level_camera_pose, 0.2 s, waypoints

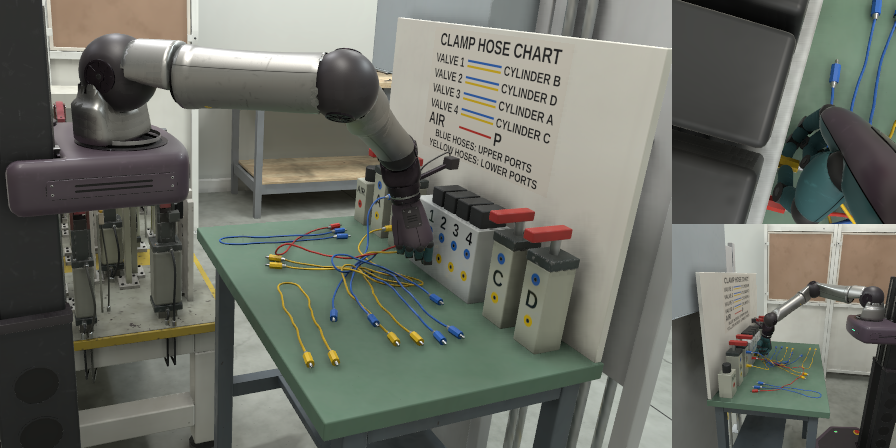R 213 489 1250, 17 78 60, 23 57 -79, 0, tips 15 36 106, 18 58 109, 7 45 62, -10 43 56, -22 42 51. Base. Camera 1393, 2 33 94, 100 -7 0
R553622562517578560523557421000t500500500i500500500m500500500r500500500l500500500 B500500500

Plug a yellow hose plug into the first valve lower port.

R556622564517578561523557421000t506525481i506473479l500499501
